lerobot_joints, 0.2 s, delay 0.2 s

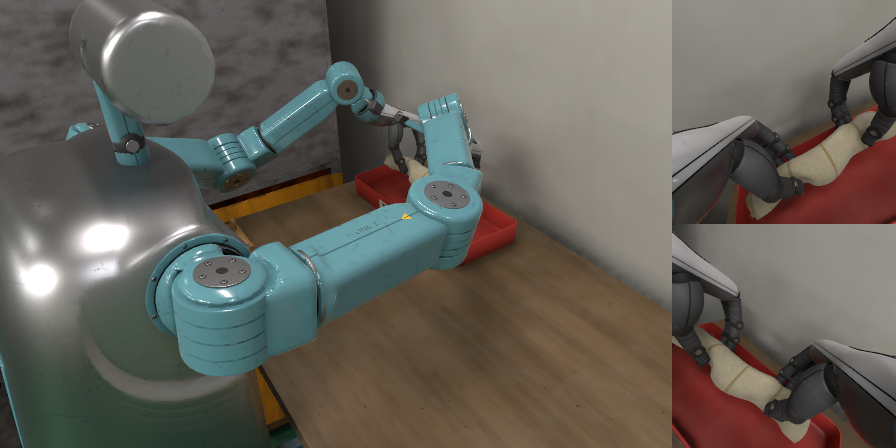R joints 92 1 -77 54 58 -60 56, 666 67 975, -3 28 -96, 99 10 0, 22, tips 15 24 126, 22 61 126, 4 62 127. L joints 66 24 -31 80 42 -81 33, 663 181 977, 0 -29 -96, -100 -1 0, 23, tips 15 -22 125, 24 -59 126, 4 -61 126. Torso joints 268. Base. Camera -63 -707 1547, 43 73 -52, 83 -55 -9
{"right_j1.pos": 92.2, "right_j2.pos": 0.6, "right_j3.pos": -77.3, "right_j4.pos": 54.4, "right_j5.pos": 58.2, "right_j6.pos": -60.5, "right_j7.pos": 56.2, "right_grip.pos": 23, "right_thumb_x.pos": 15.0, "right_thumb_y.pos": 24.2, "right_thumb_z.pos": 125.8, "right_index_x.pos": 21.7, "right_index_y.pos": 60.8, "right_index_z.pos": 125.8, "right_middle_x.pos": 3.6, "right_middle_y.pos": 61.9, "right_middle_z.pos": 127.0, "left_j1.pos": 66.2, "left_j2.pos": 23.7, "left_j3.pos": -31.0, "left_j4.pos": 80.3, "left_j5.pos": 41.7, "left_j6.pos": -80.9, "left_j7.pos": 32.9, "left_grip.pos": 24, "left_thumb_x.pos": 15.1, "left_thumb_y.pos": -21.9, "left_thumb_z.pos": 125.4, "left_index_x.pos": 23.7, "left_index_y.pos": -59.0, "left_index_z.pos": 125.9, "left_middle_x.pos": 4.0, "left_middle_y.pos": -60.8, "left_middle_z.pos": 126.5, "t1.pos": 267.6, "forward.pos": 0.0, "left.pos": 0.0, "turn_left.pos": 0.0}

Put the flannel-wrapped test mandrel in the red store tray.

{"right_j1.pos": 89.0, "right_j2.pos": 1.6, "right_j3.pos": -79.6, "right_j4.pos": 58.4, "right_j5.pos": 51.3, "right_j6.pos": -61.2, "right_j7.pos": 67.2, "right_grip.pos": 7, "right_thumb_x.pos": 16.0, "right_thumb_y.pos": 44.3, "right_thumb_z.pos": 120.7, "right_index_x.pos": 21.0, "right_index_y.pos": 49.9, "right_index_z.pos": 122.8, "right_middle_x.pos": 4.5, "right_middle_y.pos": 52.9, "right_middle_z.pos": 123.0, "left_j1.pos": 64.7, "left_j2.pos": 22.6, "left_j3.pos": -31.4, "left_j4.pos": 74.6, "left_j5.pos": 45.3, "left_j6.pos": -75.4, "left_j7.pos": 23.6, "left_grip.pos": 8, "left_thumb_x.pos": 17.9, "left_thumb_y.pos": -59.1, "left_thumb_z.pos": 112.4, "left_index_x.pos": 20.0, "left_index_y.pos": -38.5, "left_index_z.pos": 117.0, "left_middle_x.pos": 4.3, "left_middle_y.pos": -48.4, "left_middle_z.pos": 120.7, "t1.pos": 267.7, "forward.pos": 0.0, "left.pos": 0.0, "turn_left.pos": 0.0}
